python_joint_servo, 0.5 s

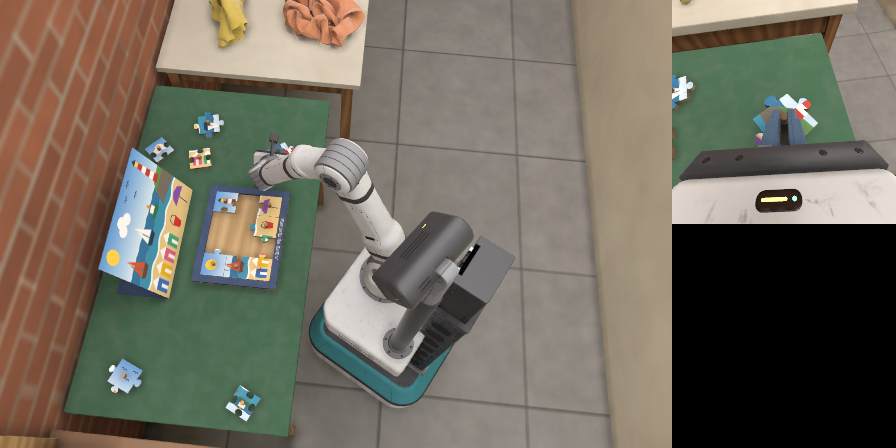R joints -4 20 125 -78 44 -49, 552 -119 90, 34 -66 -67, -89 -46 0, 10. Torso joints 349. Base. Camera -77 502 1560, 21 -33 -92, -82 -57 1
arm.servo_j([-0.065, 0.355, 2.177, -1.359, 0.767, -0.862])
arm.gripper.move(0.010)
torso.move(0.349)
base.move(0.000, 0.000, 0.000)

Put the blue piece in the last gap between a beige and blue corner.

arm.servo_j([-0.013, 0.242, 2.282, -1.521, 0.464, -1.036])
arm.gripper.move(0.000)
